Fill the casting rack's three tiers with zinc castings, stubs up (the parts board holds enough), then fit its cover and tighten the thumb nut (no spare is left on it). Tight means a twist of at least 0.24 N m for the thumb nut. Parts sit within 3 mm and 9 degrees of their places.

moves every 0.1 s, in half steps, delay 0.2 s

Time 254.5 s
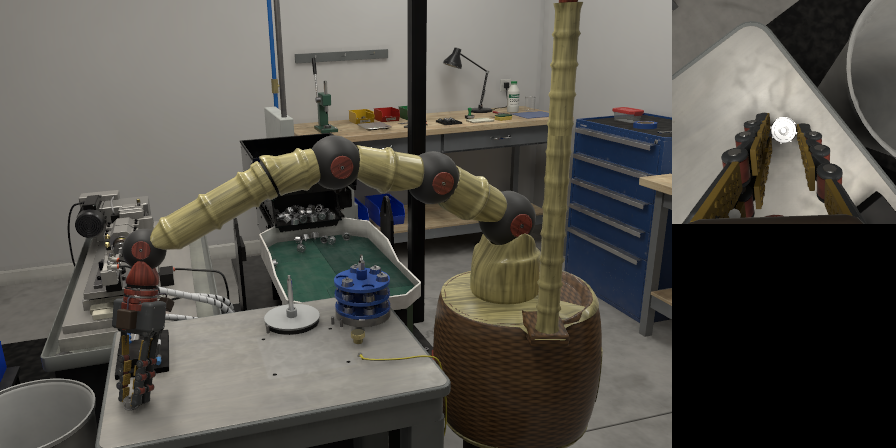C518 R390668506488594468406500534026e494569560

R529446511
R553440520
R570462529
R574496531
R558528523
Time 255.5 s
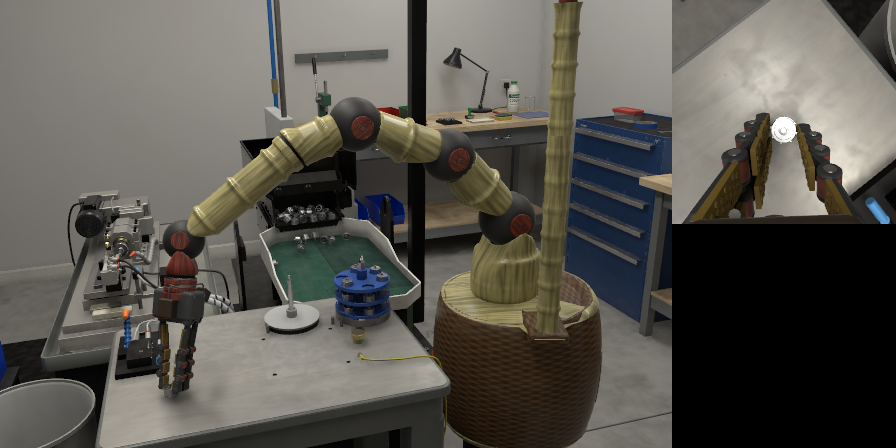C518 R408668514488594468406500534026e505551564

hold
hold
hold
hold
R504498502
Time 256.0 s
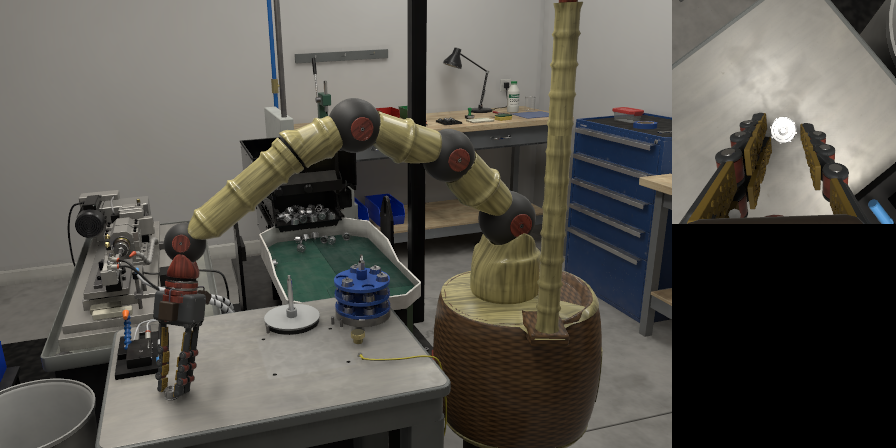C518 R408668514488594468406500534037e505552564

R504494502
R504480502
R502462503
R501450502
R501454502
R501470502
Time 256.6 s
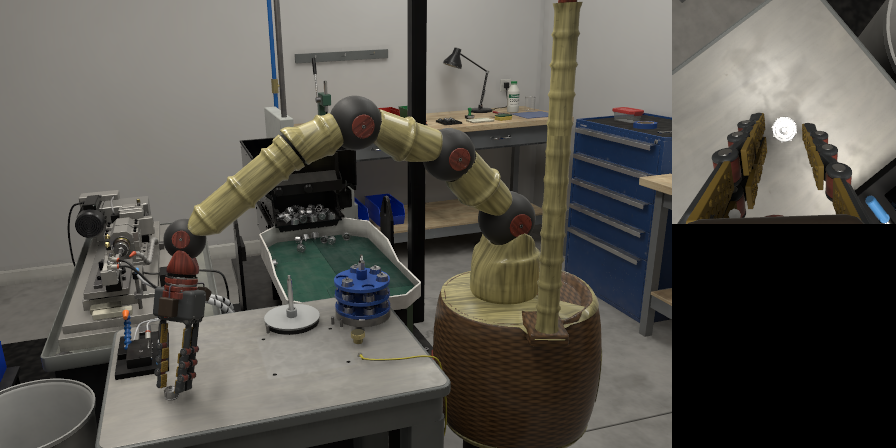C518 R408665514488594468406500534038e506550564

hold
R503496500
hold
R503494500500500500500
R502496503
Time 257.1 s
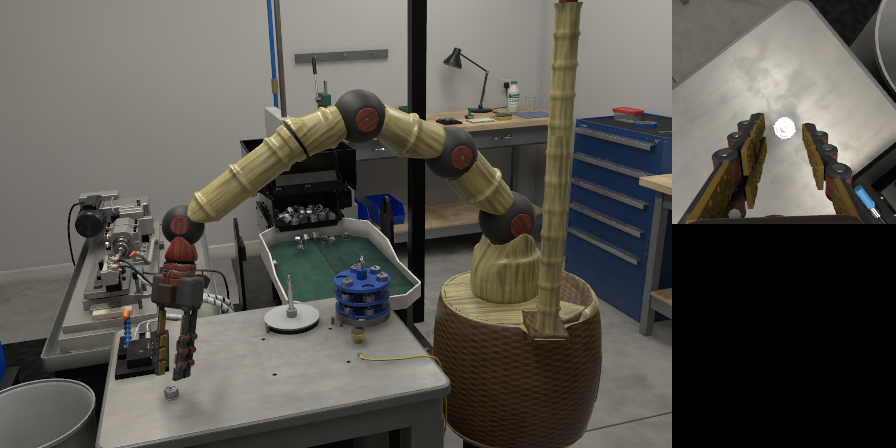C518 R408659514488594468406500534038e508547565

R501496502503500498500
R502498499508500497500
R502498496516500495500
R501498494524500492500
R500498493527500489500
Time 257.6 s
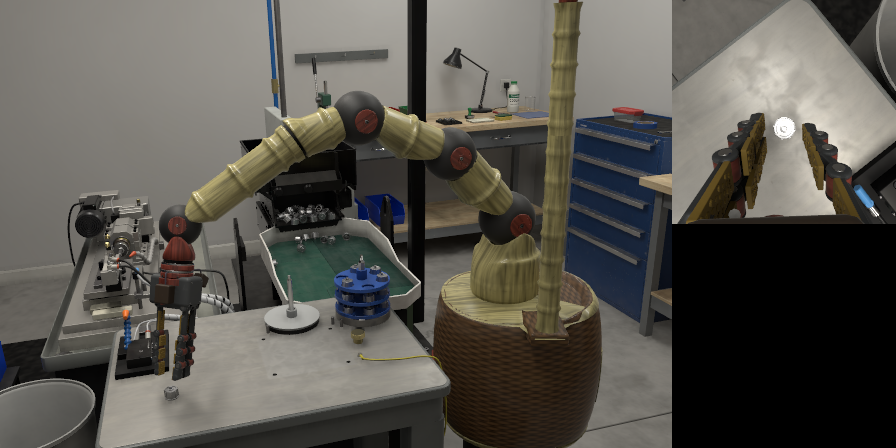C518 R408659514489595471406500534038e507548564

R498502494530500490500
R498500494528500491500
R501498494521500494500
R502496499512500496500
hold
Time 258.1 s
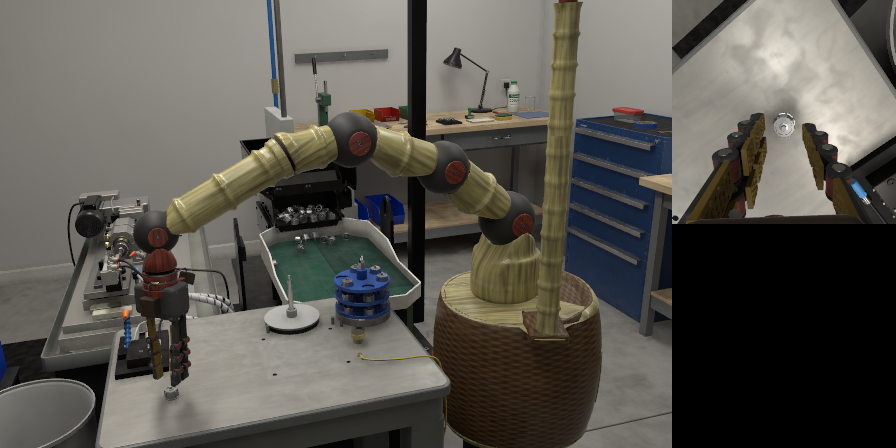C518 R407660511498600495406500534038e502558554

hold
R504496502
hold
R503506500
R501520502
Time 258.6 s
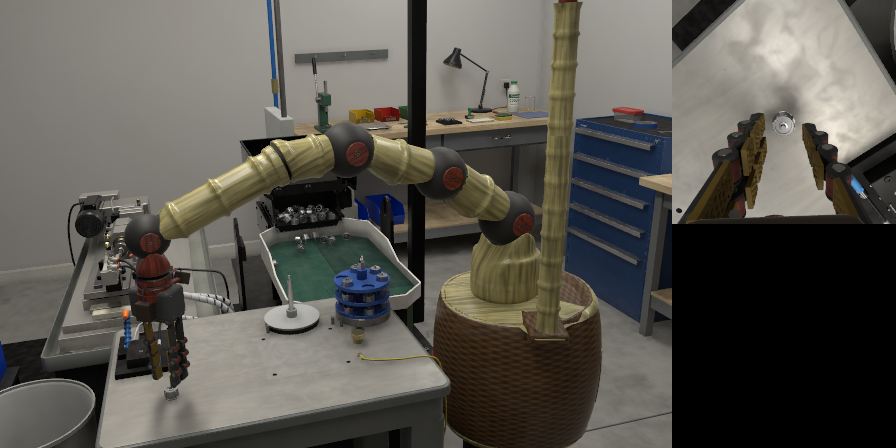C518 R407660511500600500406500534038e501561552

R502532503
R502536503
R502528503
hold
hold
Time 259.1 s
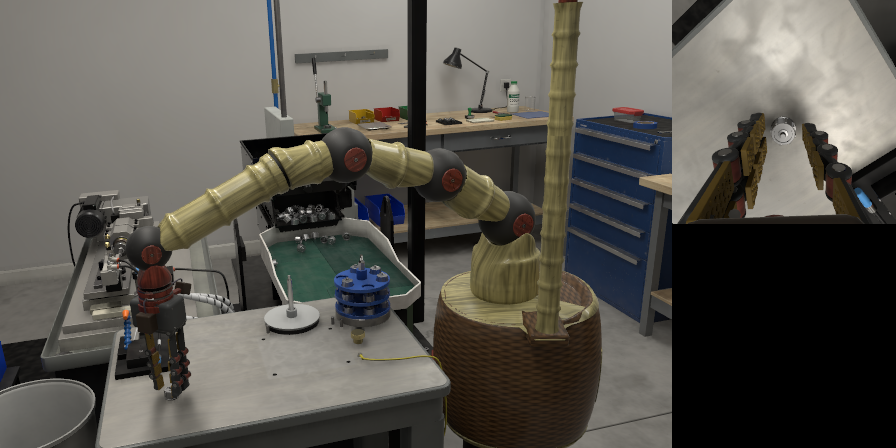C518 R407667511500600500406500534038e500564551

hold
R504496502500500500462
hold
hold
hold
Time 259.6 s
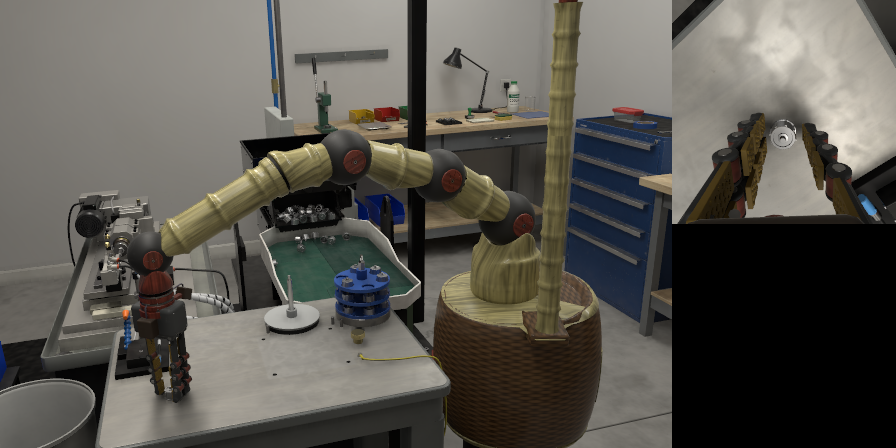C518 R407669511500600500406500534038e499565551

hold
hold
hold
hold
hold
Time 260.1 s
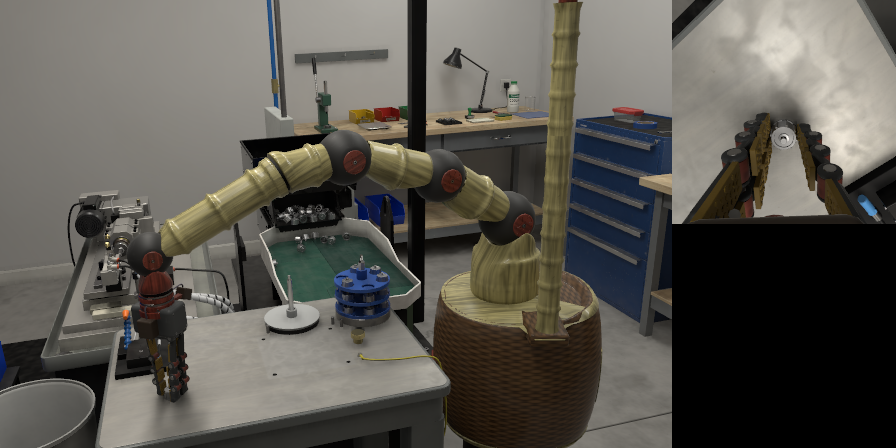C518 R407669511500600500406500534027e499565551

hold
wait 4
R504494502
hold
R504494502
hold
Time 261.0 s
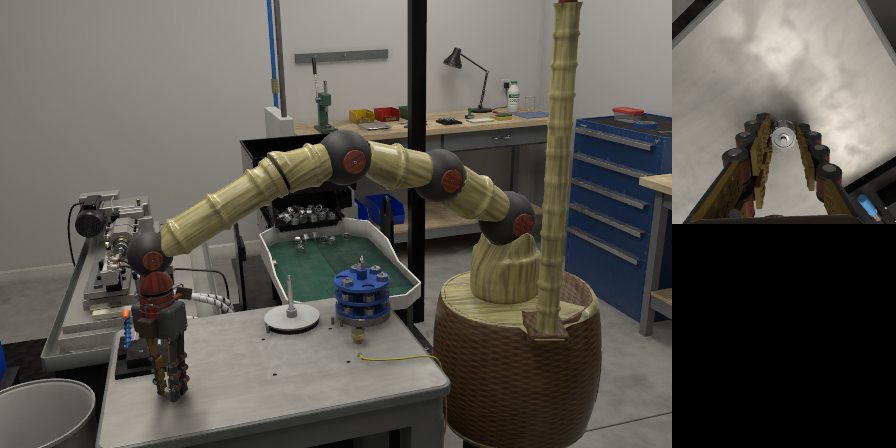C518 R407668511500600500406500534026e499565551

hold
R505478504
R510460507
R533442523500504500500
R558440539500508500500
R575446551500508500500
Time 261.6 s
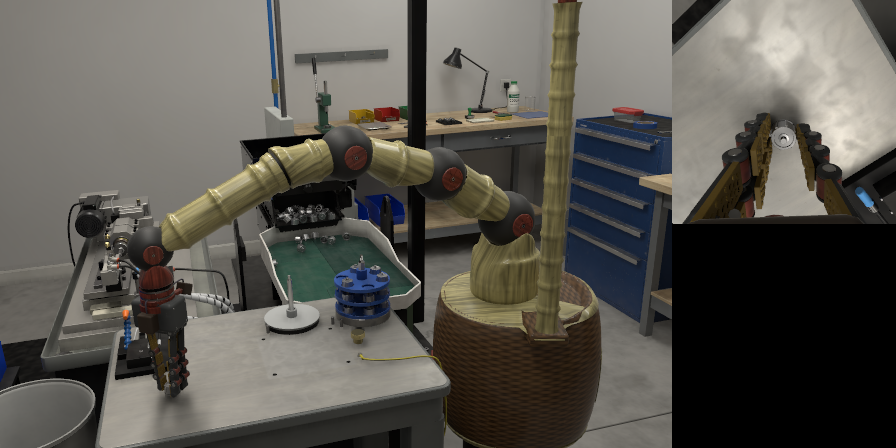C518 R408665512500600500406500534026e501562552

R582462558502508499500
R585474561500510497500
R586478560500510497500
R588478561500510497500
R588478561502510499500
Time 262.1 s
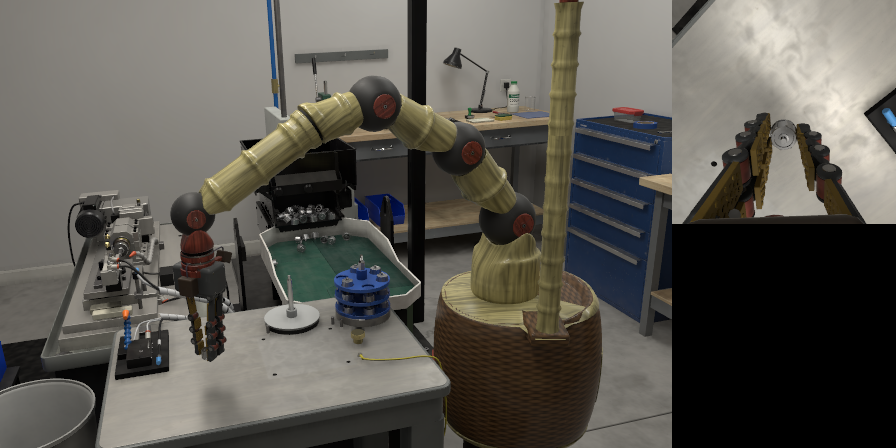C518 R427653525499600500409499542026e516539561

R588478561502510499500
R589478560500510497500
R588478558500510497500
R586478560502510499500
R586478562502510499500
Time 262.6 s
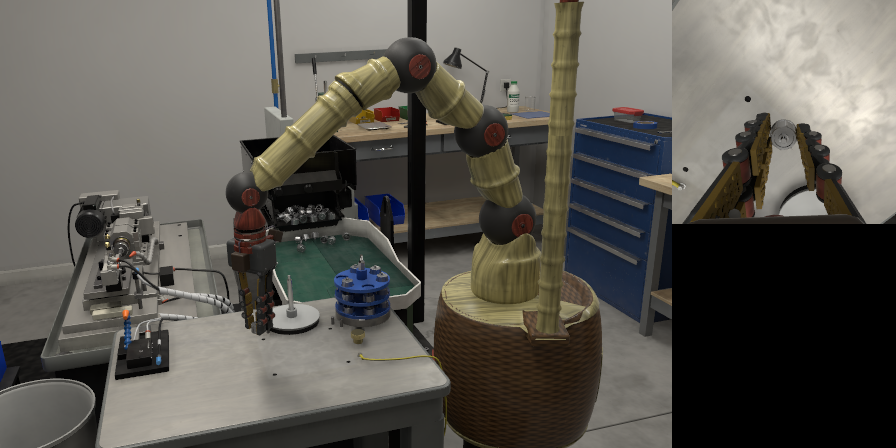C518 R450648541499600499413499550026e535522571

R588478561500510497500
R586478560502510496500
R586478560503510498500
R586478560502510499500
R586478560500510497500
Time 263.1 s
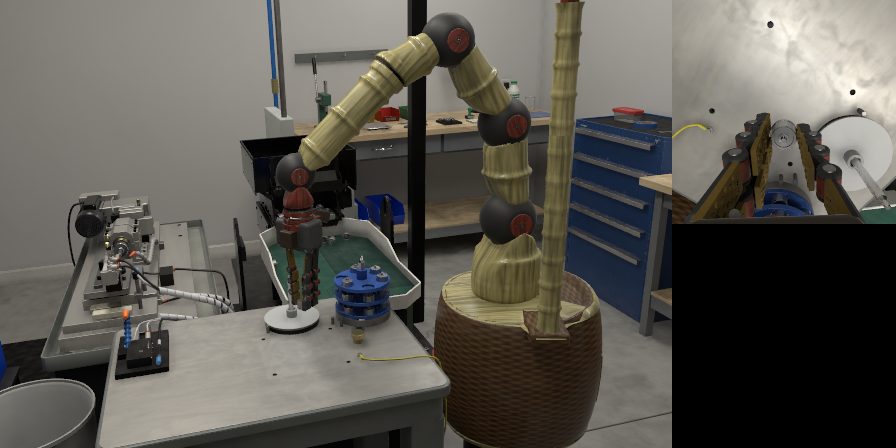C518 R473643558499600499418499558026e556512581

R588478561500510497500
R585480561500510497500
R582486558502508499500
R576494553503508498500
R552510538503506498500
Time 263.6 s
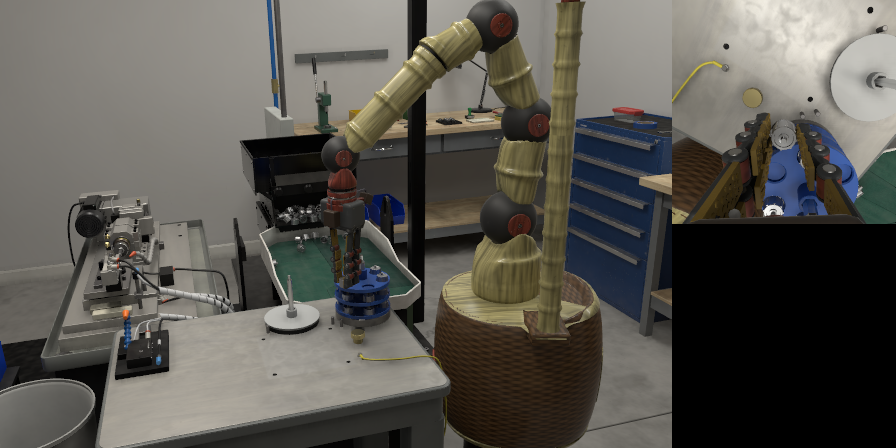C518 R497638574499600499424500565026e580506589

R526520520
R509514508
R502502503
hold
hold
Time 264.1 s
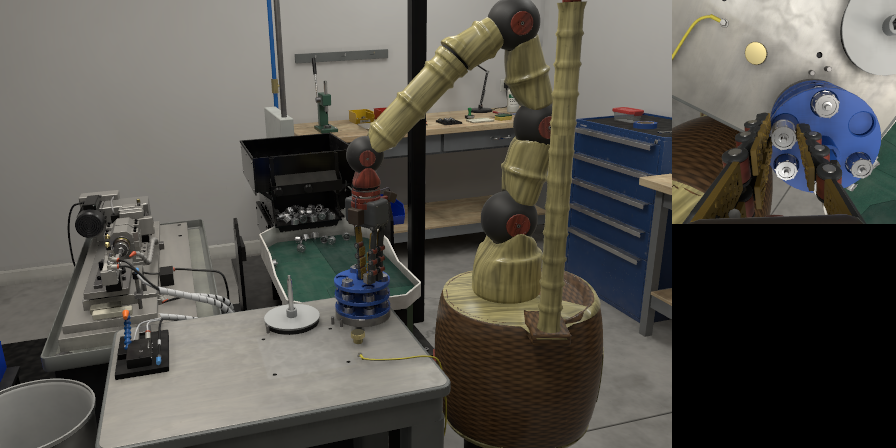C518 R508641582500600500427500568026e589506590

R502506503498502501500
R500516503
R500518503
R501516502500500500510
R504508502500500500509
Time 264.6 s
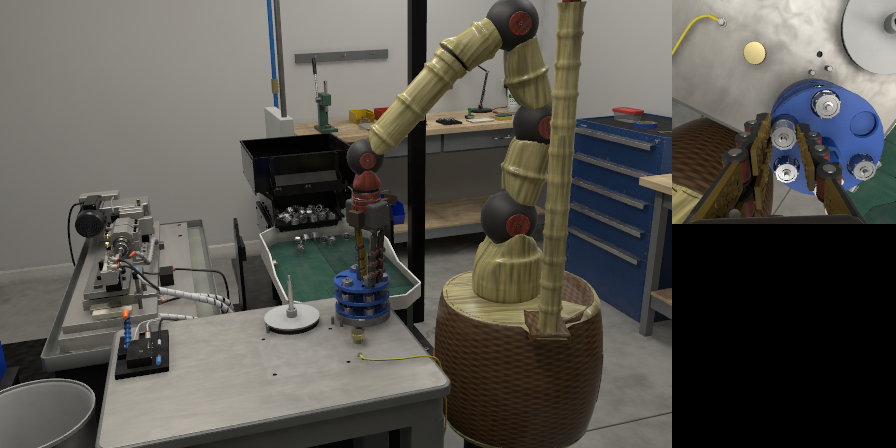C518 R508643582500600500428500569026e588506590

hold
hold
hold
hold
hold
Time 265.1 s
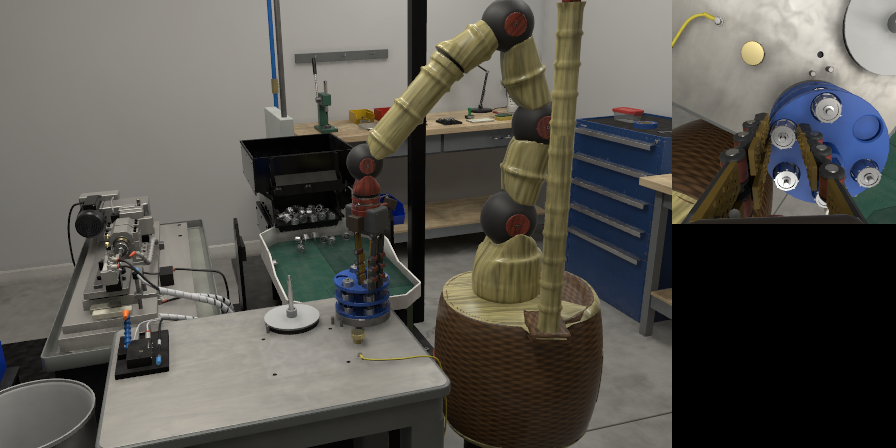C518 R508645582500600500428500569032e586506590

hold
hold
R503482500
R503460500
R501430502
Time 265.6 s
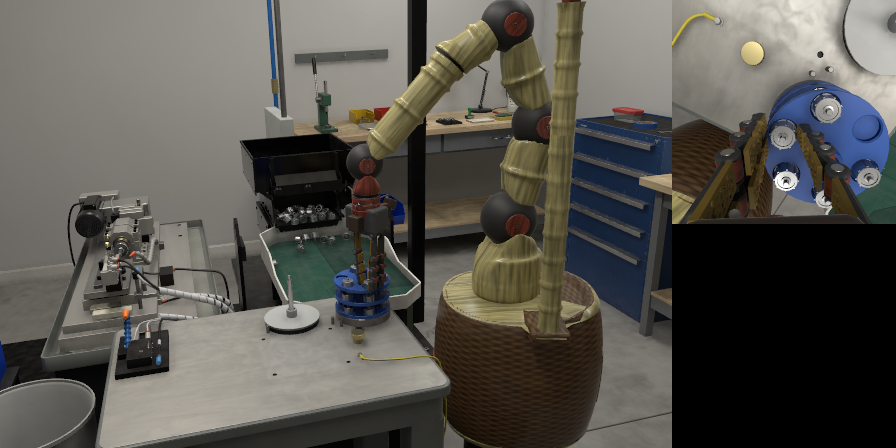C518 R508645583500600500428500569035e586506590

R502408506
R496402524501506502500
R488416547503514500503
R478452573504522502500
R472486592505528504500
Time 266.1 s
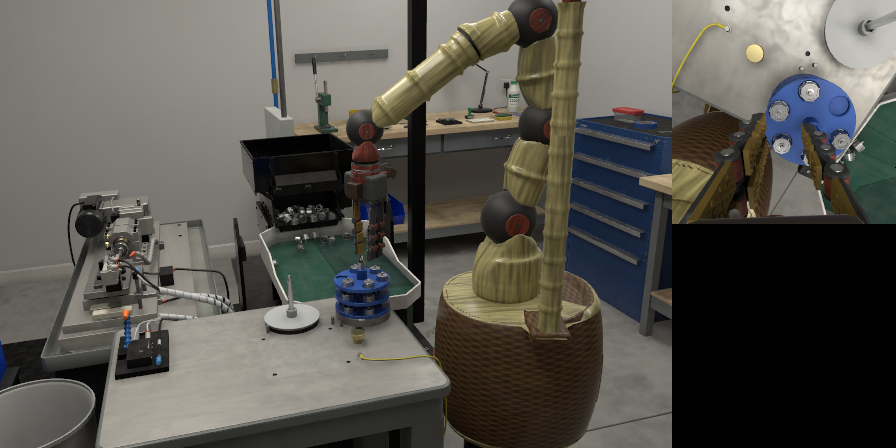C518 R507624586498600501430498571035e599505591

R471510600506530505500
R474522601506530505500
R476526600508530507500
R474526601508530507500
R474528601508530507500
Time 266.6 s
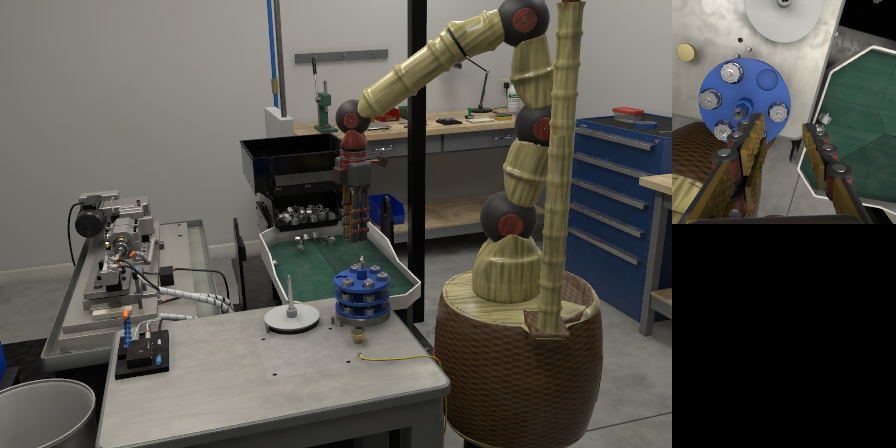C518 R499624610496600504450494587038e594505590

R474528601506530508500
R476530600506530508500
R474528601507530510500
R473528599507530510500
R474528598507530510500
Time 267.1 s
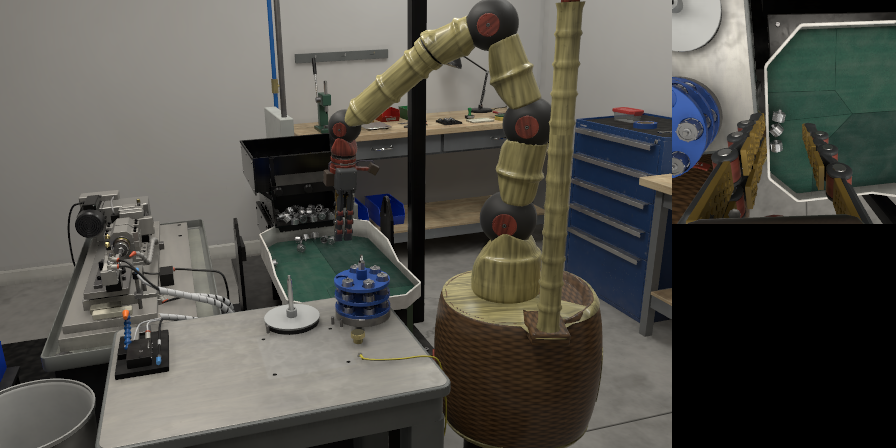C518 R492632636492599510477489597038e580506595

R473528599506530511500
R473528599505530509500
R474528598505530509500
R474528598506530511500
R474528598506530511500
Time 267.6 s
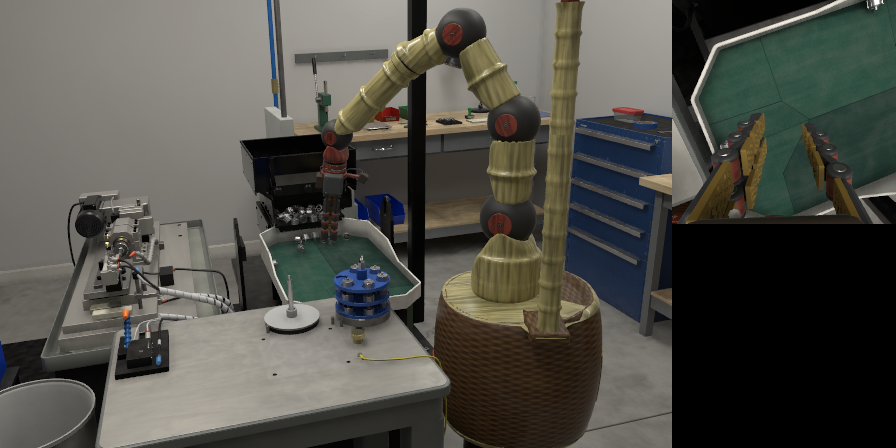C518 R483640663488598516505485599038e566510606

R474528598504530512500
R474528598504530512500
R473528596504528512500
R473528596504528512500
R473528596503530513500
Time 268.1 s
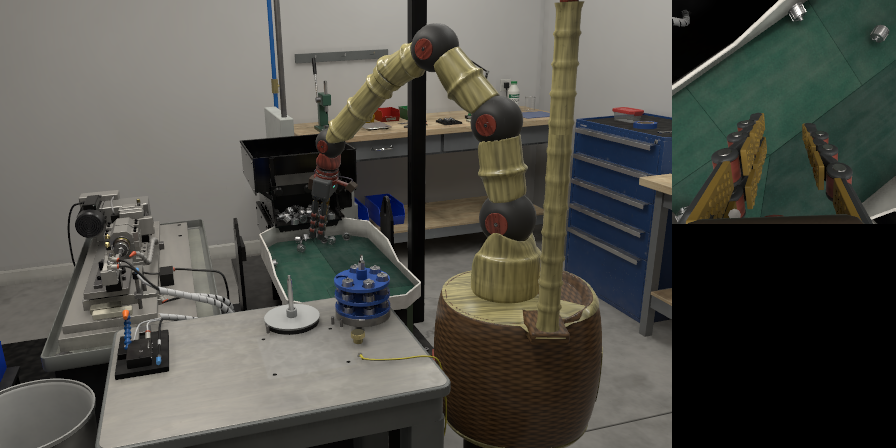C518 R475649690483596521533485593038e553518621

R473526596503530513500
R473526596503528513500
R474528598504528515500
R473528596504528515500
R475528595503528513500
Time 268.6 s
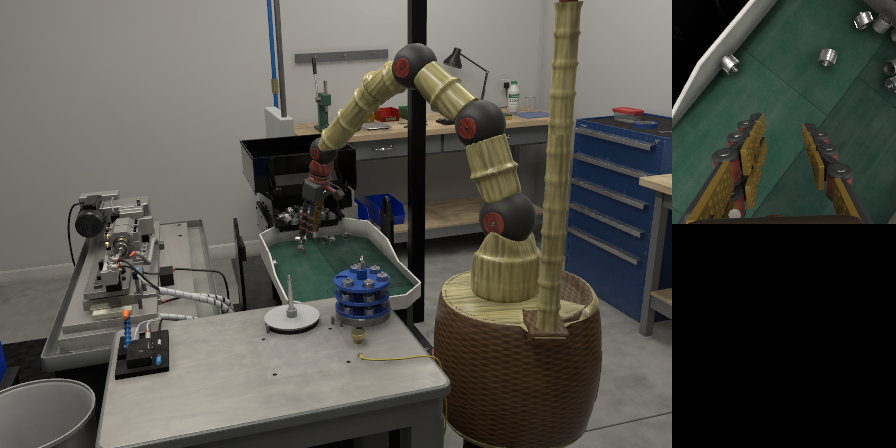C518 R467657716479594526558490581038e544529637

R475528595501528514500
R476532590501526514500
R478534580503522513500
R488536550502514509500
R496532518502506506500
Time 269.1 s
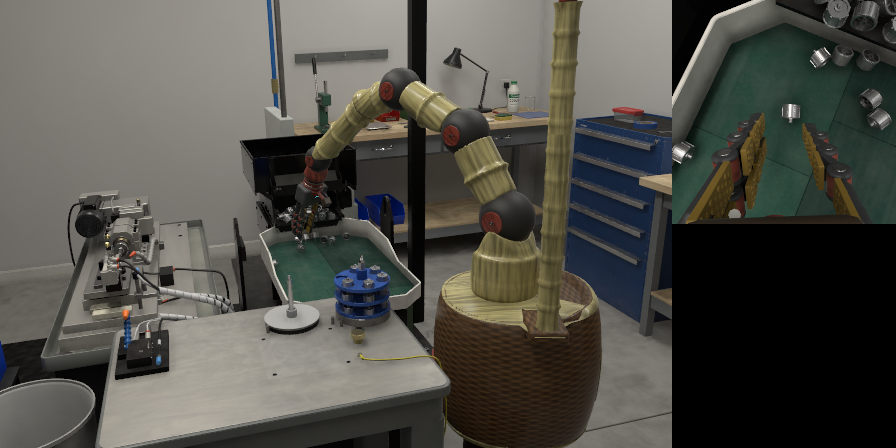C518 R459666742476592532577498564038e536544652

R501518502
hold
hold
hold
hold
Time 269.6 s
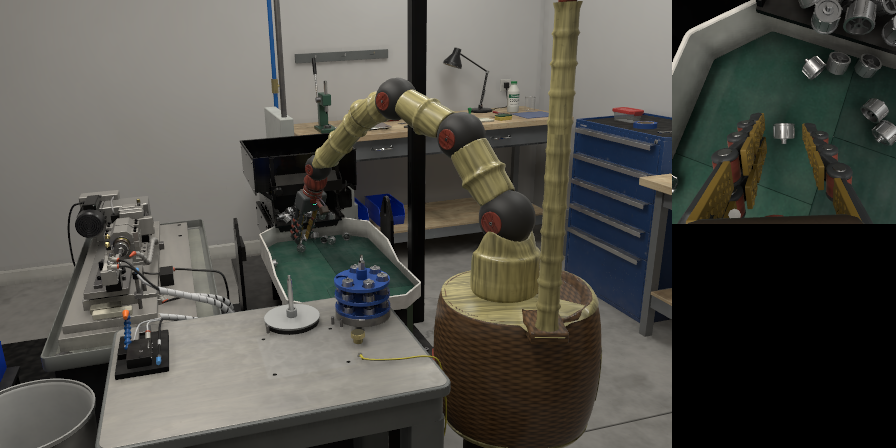C518 R458672746474591533580501560038e534550657

hold
R500496497
R501496494
R501496494
hold
hold
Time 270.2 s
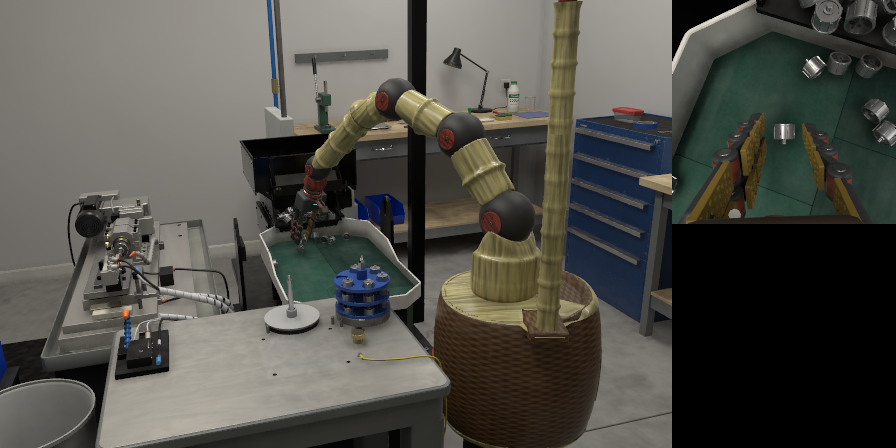C518 R458672746474591534580501560038e534551657

R500504500500502500500
R500516503500504500500
R500530503
R501536502500502500500
R502532499
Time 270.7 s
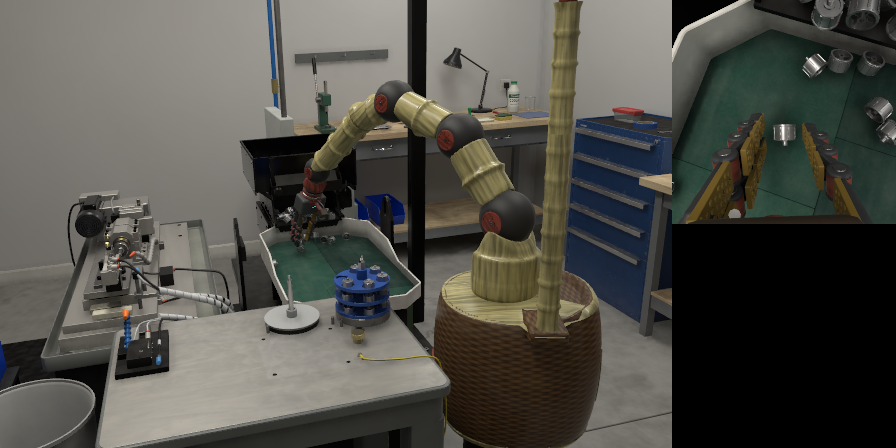C518 R457675747475591534581501559038e533552657

R502520499
R502508496
hold
hold
R503500498500500500462
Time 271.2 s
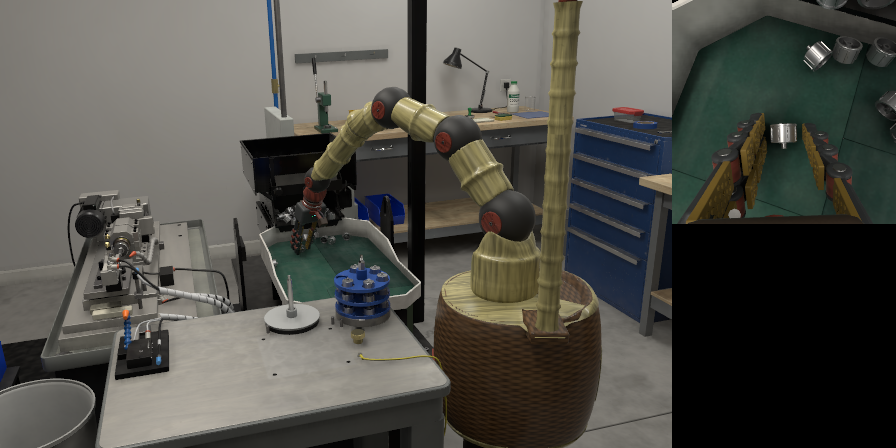C518 R457682747475591534581501558038e531556659

hold
hold
hold
hold
hold
hold
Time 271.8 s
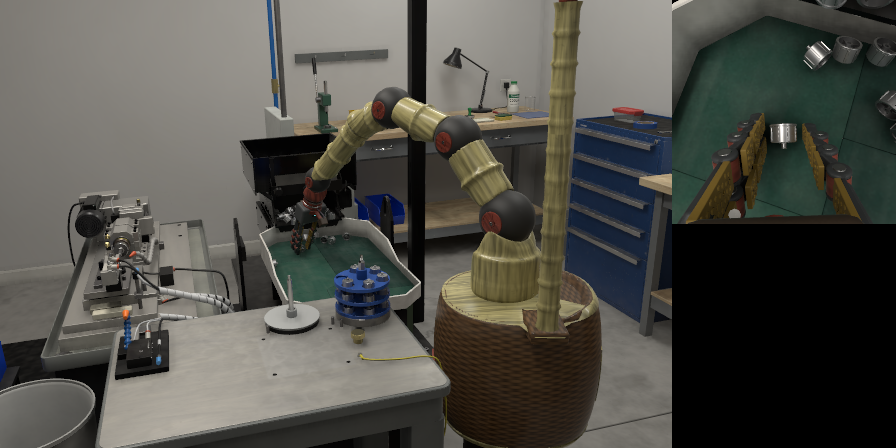C518 R457682747474591534581501558037e531556659

R502500499502500499500
hold
hold
hold
R504500499
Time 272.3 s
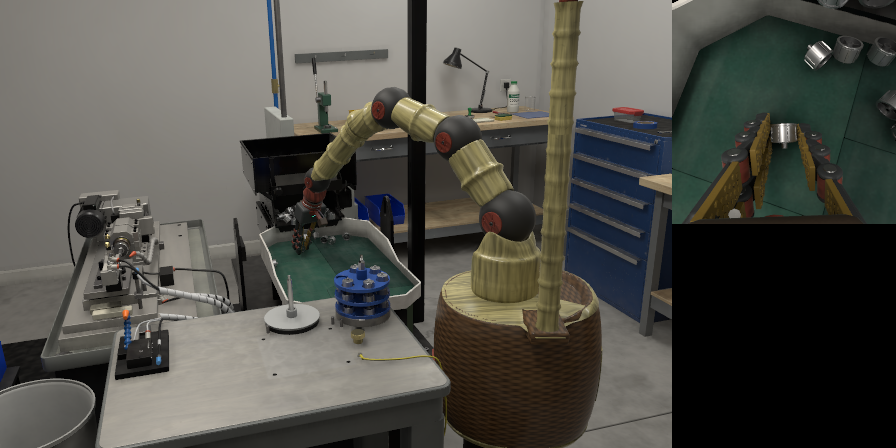C518 R457682747475591534581501558027e531557659

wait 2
R504482499
R505464496499500498500
R506444478492500493500
R510442457482500486500
R512458443475500481500
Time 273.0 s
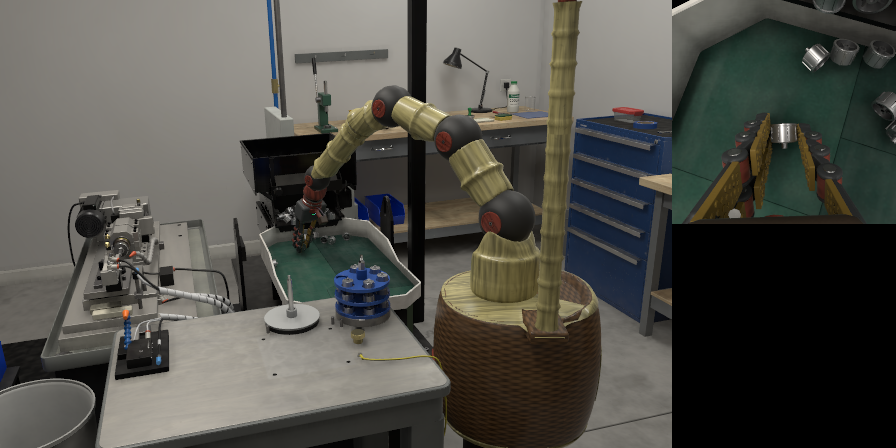C518 R458679747475591534581500558026e532555659

R514482436470500480500
R516494432469500479500
R516494432469500479500
R516494432469500479500
R516494432469500479500
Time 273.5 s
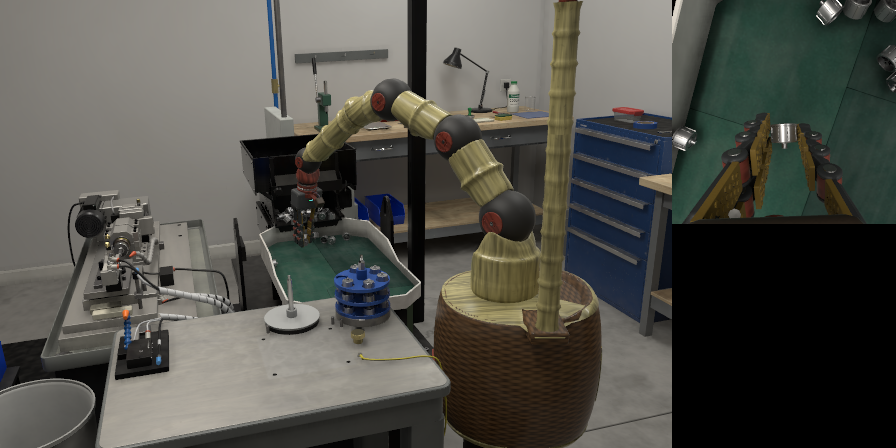C518 R461671732491599513581500558026e531551656

R516494432469500479500
R516496432469500479500
R517498431469500479500
R516498429469500479500
R516502432469500479500
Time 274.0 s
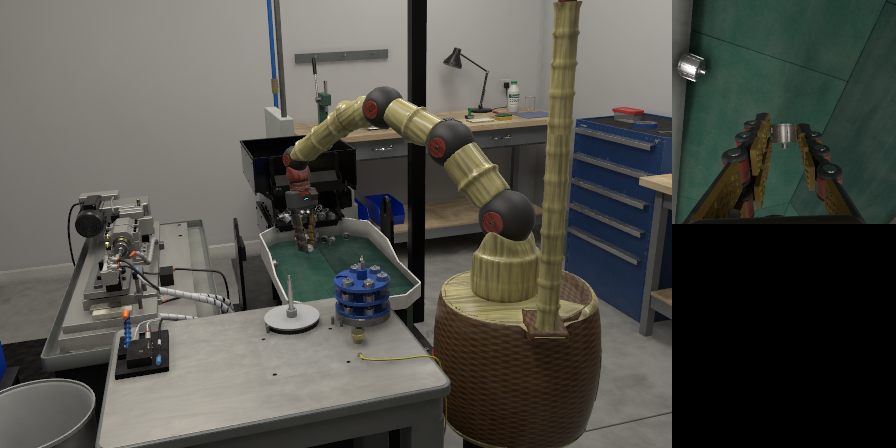C518 R465670714511598485581500558026e525556657

R516512435470500480500
R512528453479500486500
R506540472488500491500
R505538486
R502530493497500500511
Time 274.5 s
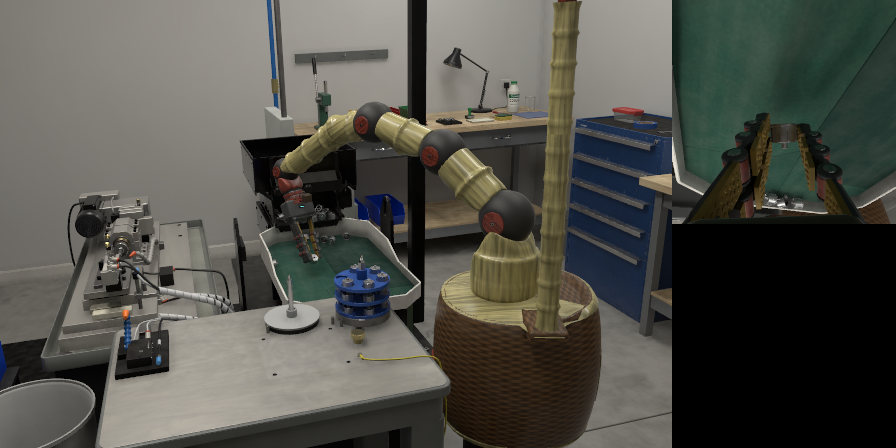C518 R469674698527588462581500558026e519566660

R502514496
hold
R502496499
hold
hold
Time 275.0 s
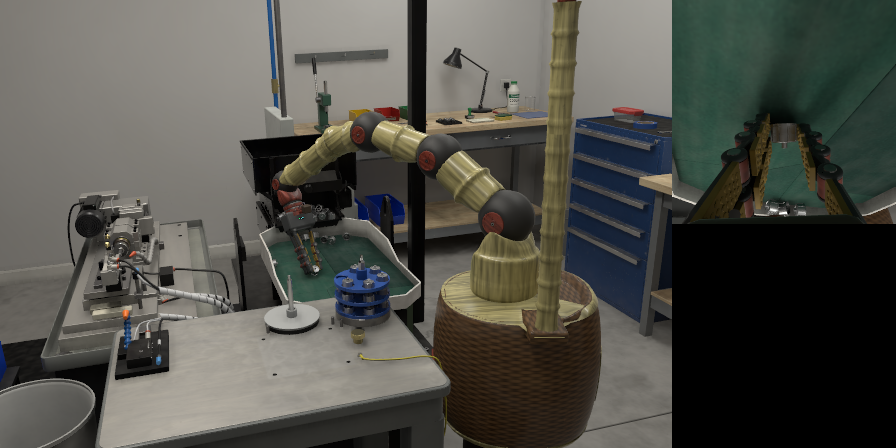C518 R469681697529586459581500558029e517572661

hold
R503496498506500505500
R503496498515500509500
R502494499521500514500
R500498497526500518500
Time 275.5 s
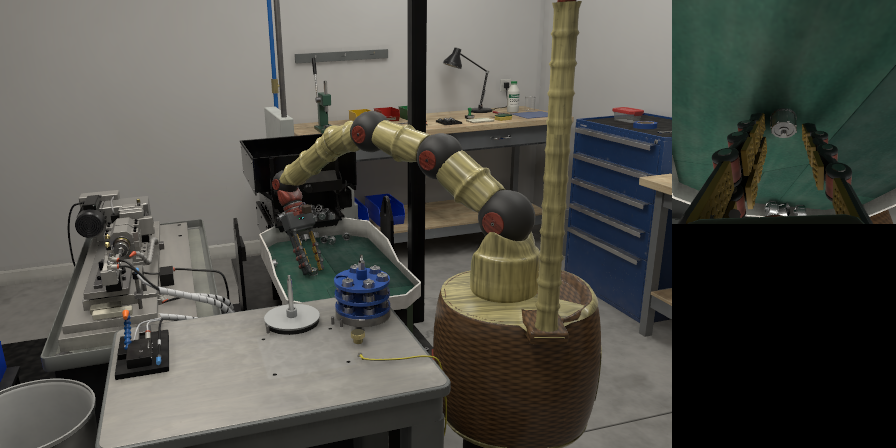C518 R469682697528588460581500558038e518571660

R502498499527500519500
R502496499529500521500
R502498499529500521500
R502498499527500519500
R502498499522500516500
